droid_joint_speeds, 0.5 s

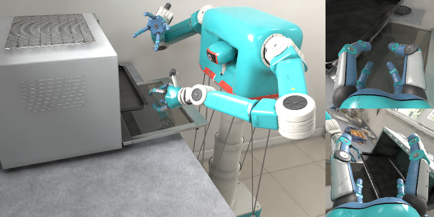R joints 36 46 -18 143 51 -50 133, 395 -82 335, 55 83 -7, 79 -54 -29, 126, tips 0 -73 123, 72 0 123, 0 72 123, -72 0 123. L joints 47 71 -62 129 -130 16 -20, 432 123 149, 46 -81 -37, -49 -58 66, 49, tips 0 32 123, 32 0 123, 0 -31 123, -31 0 123. Torso joints 506. Camera 752 1063 672, -30 -81 -50, -94 33 3

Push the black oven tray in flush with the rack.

[0.00, 0.00, 0.00, 0.00, 0.00, 0.00, 0.00, 0.00, 0.000, 0.000, 0.000, 0.000, 0.000, 0.000, 0.000, 0.000, 0.000, 0.000, 0.000, 0.000, 0.46, -0.56, 0.03, -0.03, 0.05, 1.27, 0.45, 0.88, 0.000, -0.024, 0.000, -0.021, 0.000, 0.000, 0.000, 0.022, 0.000, 0.022, 0.000, 0.000, 0.000]
